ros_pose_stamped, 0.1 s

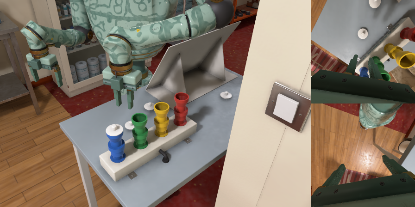R 332 -250 84, 0 0 -100, 0 100 0, 110. L 452 169 156, 1 1 -100, 3 100 1, 32. Base. Camera 1072 511 675, -75 -28 -60, -35 94 -1
right_pose: {position: {x: 0.3318, y: -0.2497, z: 0.0836}, orientation: {x: 0.000, y: -1.000, z: 0.000, w: 0.000}}
right_gripper: {position: 0.1100}
left_pose: {position: {x: 0.4517, y: 0.1689, z: 0.1565}, orientation: {x: 0.014, y: 1.000, z: 0.003, w: 0.007}}
left_gripper: {position: 0.0317}
base: {forward: 0.0000, left: 0.0000, turn_left: 0.000}

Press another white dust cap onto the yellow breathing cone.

right_pose: {position: {x: 0.3319, y: -0.2497, z: 0.0835}, orientation: {x: 0.000, y: -1.000, z: 0.000, w: 0.000}}
left_pose: {position: {x: 0.4126, y: 0.1606, z: 0.1310}, orientation: {x: 0.014, y: 1.000, z: 0.001, w: 0.002}}
